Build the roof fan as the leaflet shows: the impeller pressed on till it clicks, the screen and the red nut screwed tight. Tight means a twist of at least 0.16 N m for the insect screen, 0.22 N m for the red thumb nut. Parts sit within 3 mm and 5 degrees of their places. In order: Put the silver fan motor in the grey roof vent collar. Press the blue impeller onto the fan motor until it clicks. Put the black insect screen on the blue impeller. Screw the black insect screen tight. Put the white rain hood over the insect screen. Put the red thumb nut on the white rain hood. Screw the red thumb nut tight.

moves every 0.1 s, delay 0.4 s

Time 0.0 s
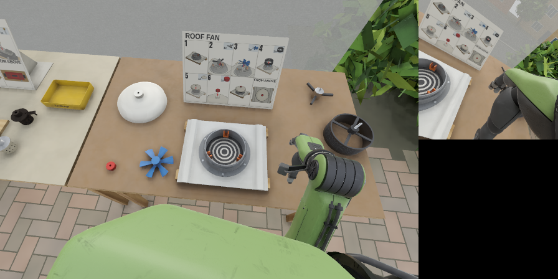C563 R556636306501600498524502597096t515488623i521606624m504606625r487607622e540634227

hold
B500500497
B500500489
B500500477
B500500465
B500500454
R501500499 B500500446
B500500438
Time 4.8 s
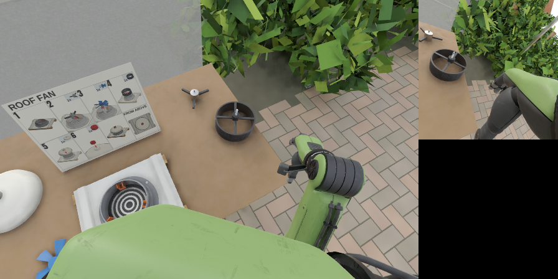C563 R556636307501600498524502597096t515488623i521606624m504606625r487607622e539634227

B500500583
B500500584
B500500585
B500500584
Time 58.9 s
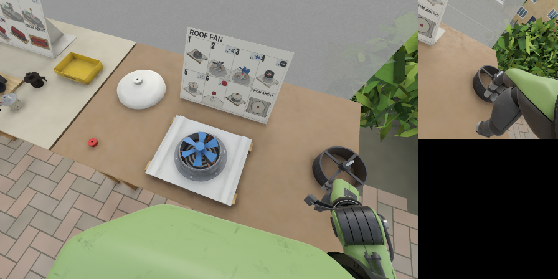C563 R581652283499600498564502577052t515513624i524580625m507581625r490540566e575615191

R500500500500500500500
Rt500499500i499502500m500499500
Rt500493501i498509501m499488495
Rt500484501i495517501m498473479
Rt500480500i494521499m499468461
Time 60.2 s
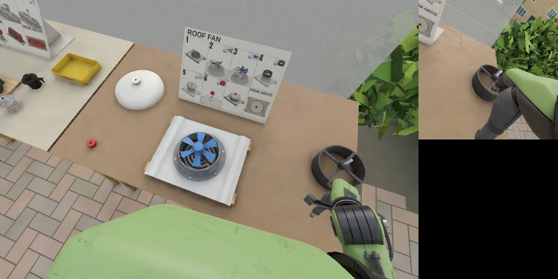C563 R581652283499600498564502577069t515488623i515602625m506543575r490540566e575615191

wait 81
R505500504500503500500t500506501i500498501
R510500508500507500500t500516501i500489501
R515500512501509501500t500516501i500488501
R518501514501510500500t500513500i500488500
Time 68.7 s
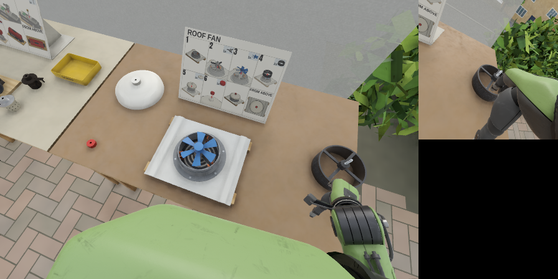C563 R581652283499600498564502577071t515488623i515604624m506544574r490540566e575615191

R521501516501511500500t500513500i500489500
R522500518500512500500t500507500i500488500
R523500520500512500500t500507500i500490500
R524500522501511500500t500504500i500496500
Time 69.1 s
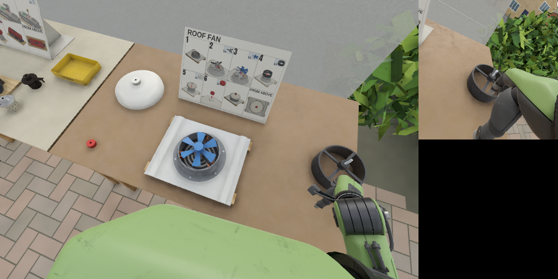C563 R587653288498600499572502569048t515505624i515591625m506544574r490540566e577618197

R525500523501510500500i500498500
R525500522501510500500t501510499i501491499m500500497r500500498
R525501522501509500500t500501500i500497500m500500499r500500501
R525502521501507500500i500501500m500500501r500500501
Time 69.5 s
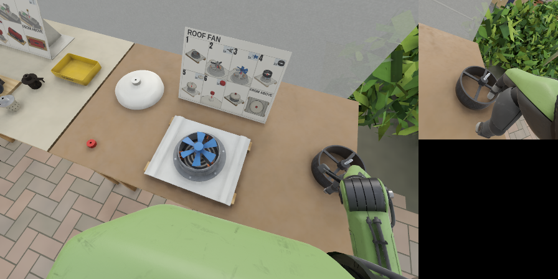C563 R596653296497600500583502556033t515514624i515579625m506544574r490540566e578621209

R524502520501506500500m500500502
R523501519501505500500
R521502518501504500500t500499500
R519503516
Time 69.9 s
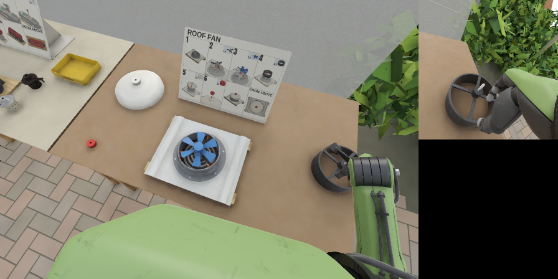C563 R606654306496600502589503545027t515518624i515575625m506543573r490540566e580623221

R516503513501502500500
R512503509501502500500
R507502504
R502500501
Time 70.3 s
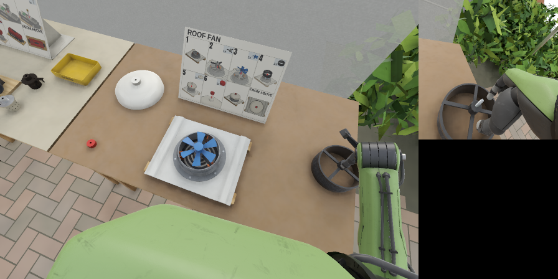C563 R615655314496600503592502539030t515516624i515578625m506544574r490540566e582622231

hold
hold
Rt500502500i500499500
R501501500t500501500
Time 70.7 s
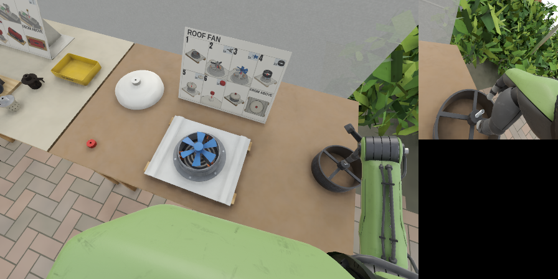C563 R618656317496600503593502537030t515516624i515578625m506544574r490540566e583622233

R501503500
R501505500
R501505500501500500500
R501505500501499500500
R501505500
